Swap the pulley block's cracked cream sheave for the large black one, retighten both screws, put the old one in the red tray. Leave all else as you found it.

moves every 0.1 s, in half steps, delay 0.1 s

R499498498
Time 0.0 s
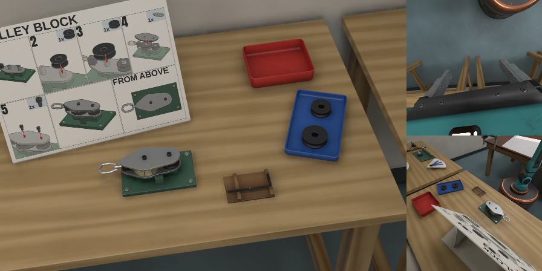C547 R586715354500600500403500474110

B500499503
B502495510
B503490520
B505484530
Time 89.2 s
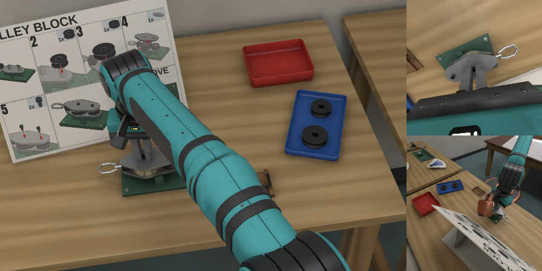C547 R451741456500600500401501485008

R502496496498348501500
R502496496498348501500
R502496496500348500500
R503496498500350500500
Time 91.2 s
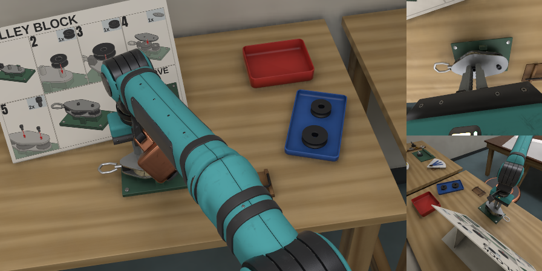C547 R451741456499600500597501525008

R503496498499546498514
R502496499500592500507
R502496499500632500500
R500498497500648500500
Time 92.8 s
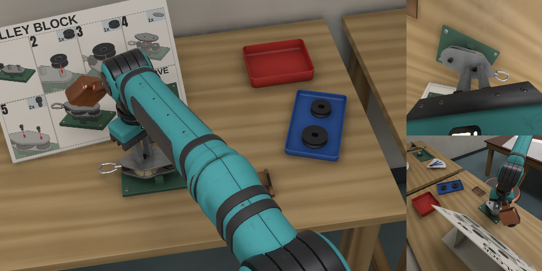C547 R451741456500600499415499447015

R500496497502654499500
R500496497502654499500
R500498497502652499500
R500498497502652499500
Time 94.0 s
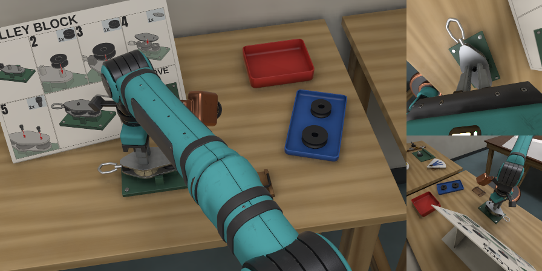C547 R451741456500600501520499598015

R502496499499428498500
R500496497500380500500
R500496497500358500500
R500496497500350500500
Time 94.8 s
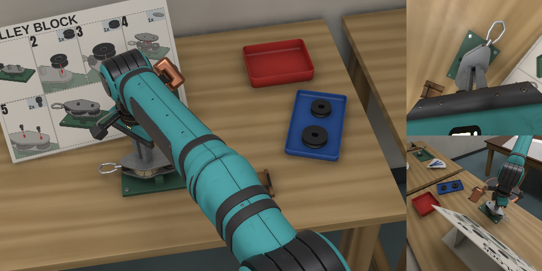C547 R451741456500600500411500546008

R502496496500346500500
R502496496500346500500
R502496496498348501500
R502496496498348501500
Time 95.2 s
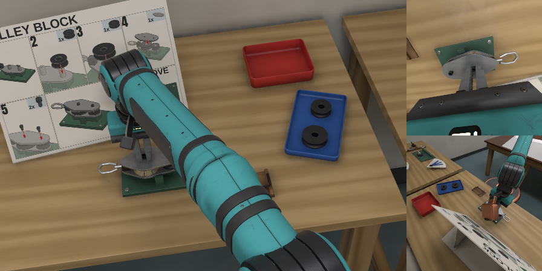C547 R451741456500600501406500466008

R502496496498348501500
R504496495500346500500
R504496495500346500500
R504496495499346498500
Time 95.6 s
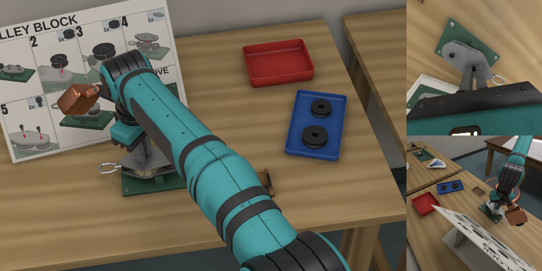C547 R451741456500600501462501408008

R505496496499346498500
R505496496499346498500
R503496498499346498500
R503496498499348498500
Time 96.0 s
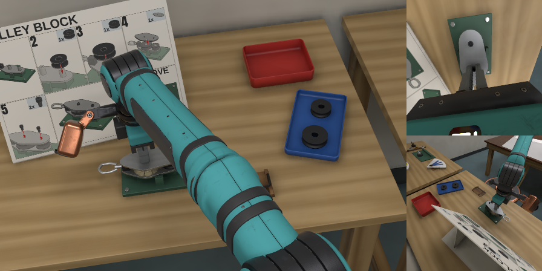C547 R451741456499600501542501409008

R503496498499348498500
R503494498499348498500
R503494498500346497500
R502494499502346499500
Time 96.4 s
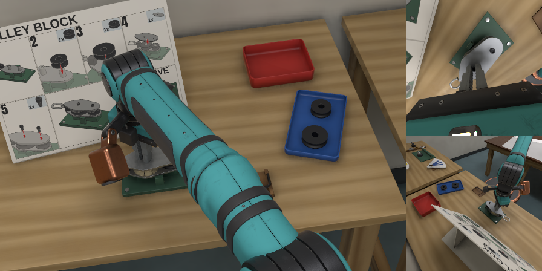C547 R451741456499600500595501469008

R502494499502376499500
R502494499502420499500
hold
hold
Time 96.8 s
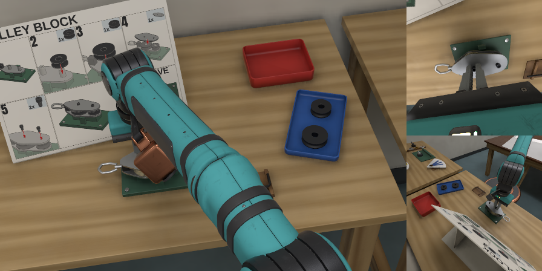C547 R451741456500600500597500523008

R500498497500496500500
hold
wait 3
R502500499
hold
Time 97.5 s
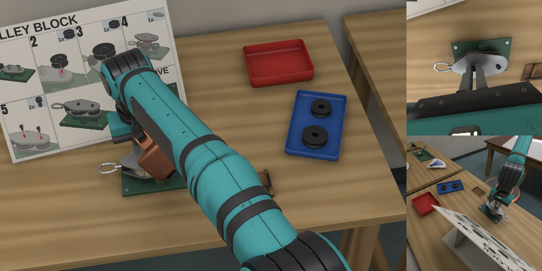C547 R451741456500600500597500525008

R502500499500500500514
R502498499500500500507
hold
hold
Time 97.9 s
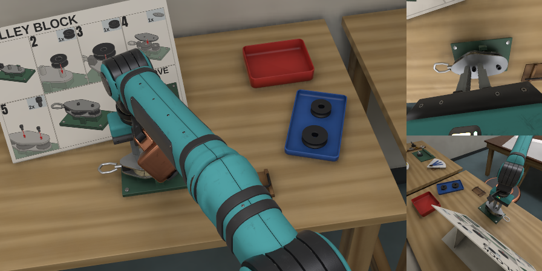C547 R451741456500600500597500525015

R502496496500506500540
R502494496500538500540
R503494498500574500538
R503494498500604500500
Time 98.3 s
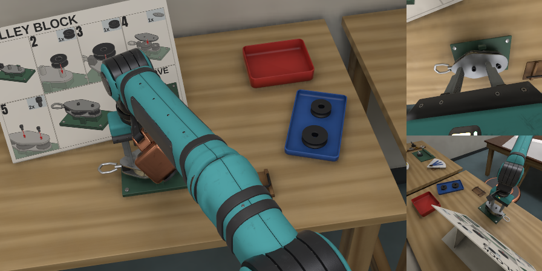C547 R451741456500600500600500510066

R503494498500620500500
R503496498500624500500
R503496498500626500500
R503496498501626502500
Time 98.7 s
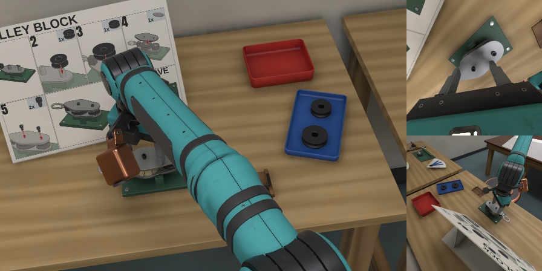C547 R451741456500600500585500448066

R503496498501626502512
R503496498501626502500
R503498498500620500500
R502504499500588500500
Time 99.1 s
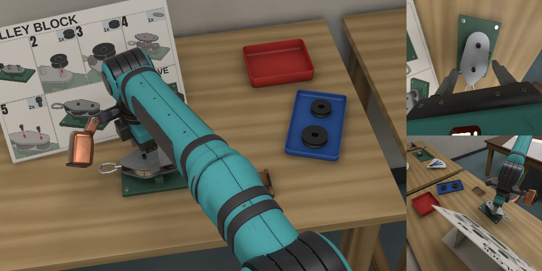C547 R452741456500600500533500406078

R502512499500552500500
R502514499
R502512499
hold
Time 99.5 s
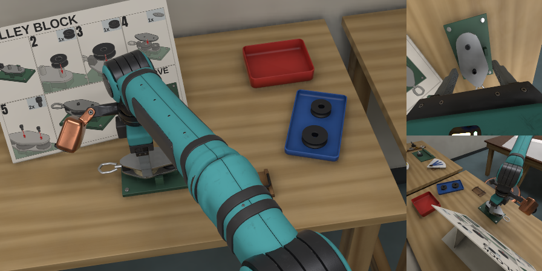C547 R452743456500600500511500401078

R502500496501500502460
R502498496501500502460
R502496496500500500460
R502496499500500500490
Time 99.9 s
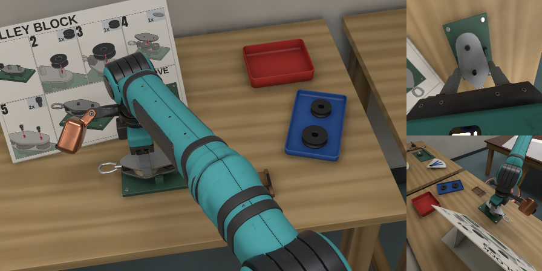C547 R452743456500600500511500401062

R502498499500500500490
R502496499500500500490
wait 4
R502492496
R502488496
R500482497
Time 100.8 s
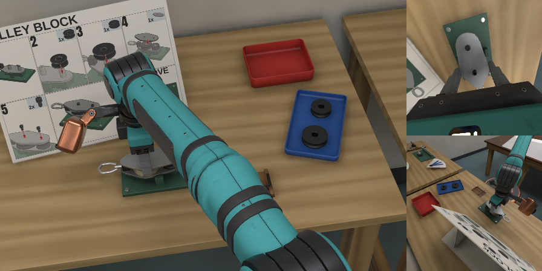C547 R452743456500600500511500401062

R500480497
R500482497
R502484499
hold
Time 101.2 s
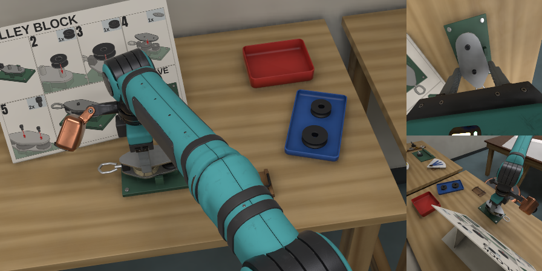C547 R452741456500600500511500401062

R502492499
hold
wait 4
R503490488
R505486474
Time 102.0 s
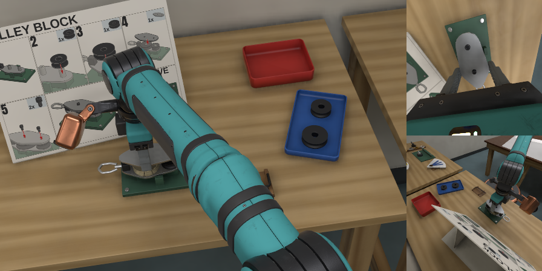C547 R452740456500600500511500401062

R509490440
R512498407
R516506384
R517510375
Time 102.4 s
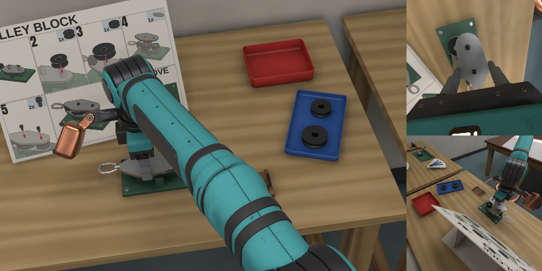C547 R453740445500600500511500401062

R514518388
R513528409500500500500
R507542441
R505554468
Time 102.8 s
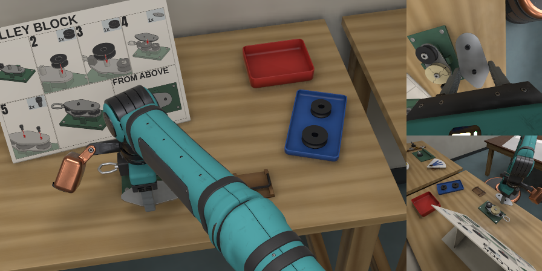C547 R455744429500600500511500401062

R503560488
R502560496
R500546497
R502532496
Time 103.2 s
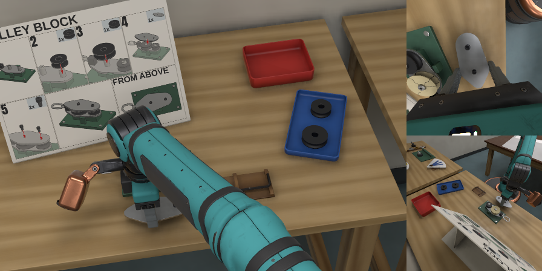C547 R455753428500600500511500401062

R500518497
hold
R502504499
hold
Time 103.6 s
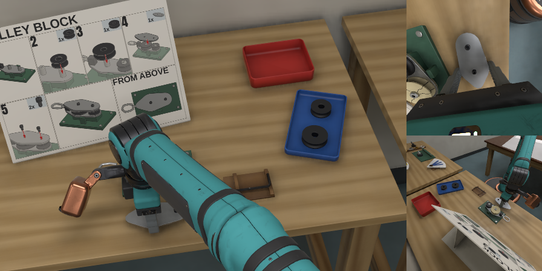C547 R455756428500600500511500401062

hold
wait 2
R500498497500500500516
hold
hold
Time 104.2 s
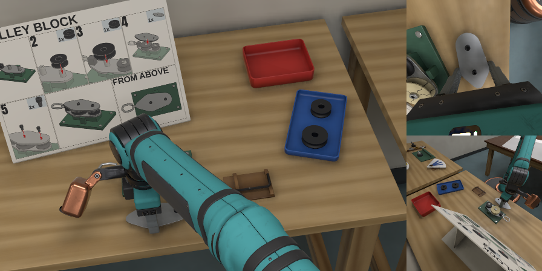C547 R455756428500600500511500401078

R502496499
R502480499
R502450499
R502422499
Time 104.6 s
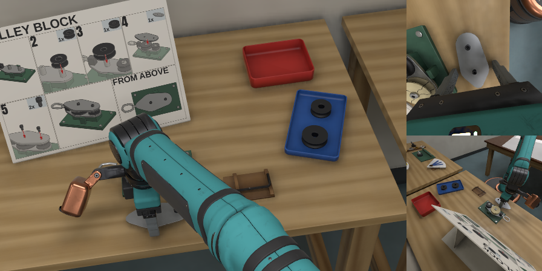C547 R455754428500600500511500401078

R502402496
R500408513
R493428541
R489458574500500500503
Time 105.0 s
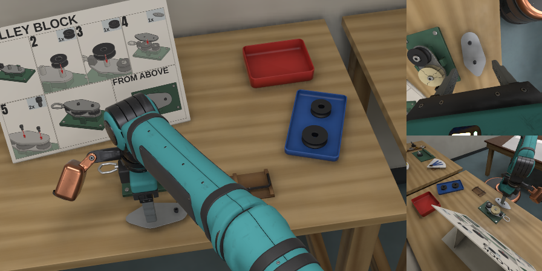C547 R455741430500600500511500401078

R485480601
R482494618500500500495
R482498623
R485506605
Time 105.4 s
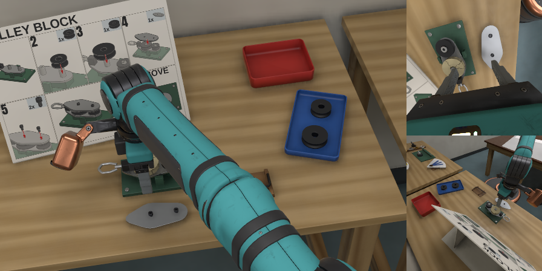C547 R452739447500600500511500401076

R491514570
R497524532
R500528510
R501532502
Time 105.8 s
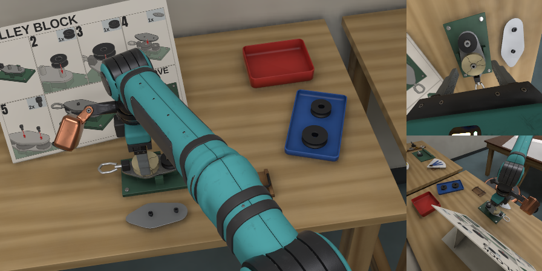C547 R451742456500600500511500401076

R502534499
R500528497
R500518497
hold
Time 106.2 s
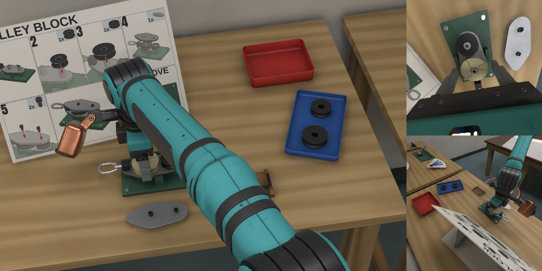C547 R451747456500600500511500401076

hold
hold
R503496498500500500460
R503496498500500500460
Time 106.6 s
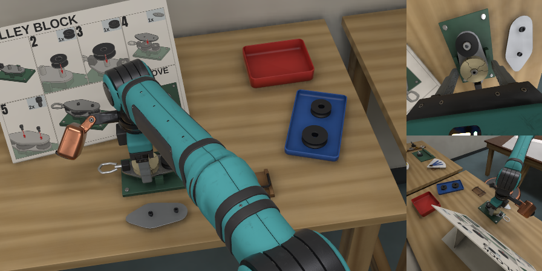C547 R451747456500600500511500401065

R503496498500500500460
R500498497500500500490
R500496497500500500490
R500496497500500500490
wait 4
R502482499
R502466499
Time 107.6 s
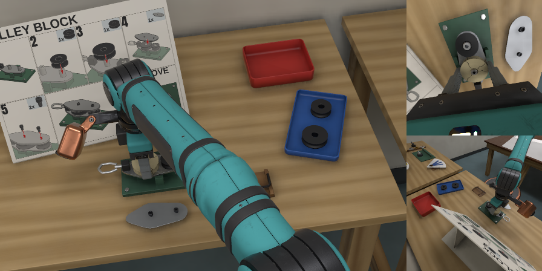C547 R451747456500600500511500401057

R502452499
R503446498
R509448505
R521452517502498499500
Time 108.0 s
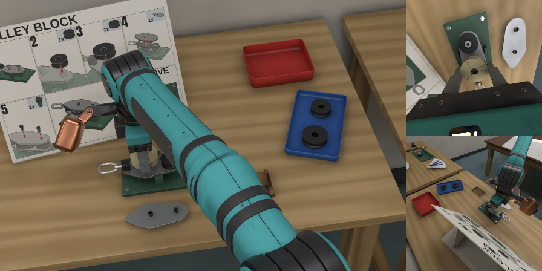C547 R451740456500600500511500401057

R547468544502496499500
R572482570500494497500
R591492591500492497500
R600498602500492497500
